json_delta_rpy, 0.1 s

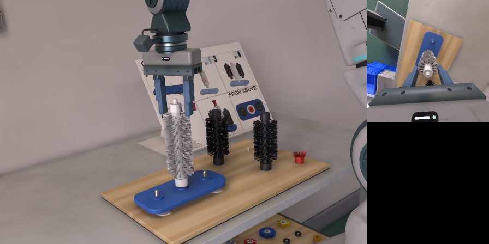R 525 102 211, -1 1 -100, 80 60 0, 50. Camera -234 418 434, 88 -38 -29, -42 -91 -7

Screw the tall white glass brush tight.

{"arm": {"rotation": {"roll": 0.0, "pitch": 0.0, "yaw": -8.4}, "grip": 0.41}}
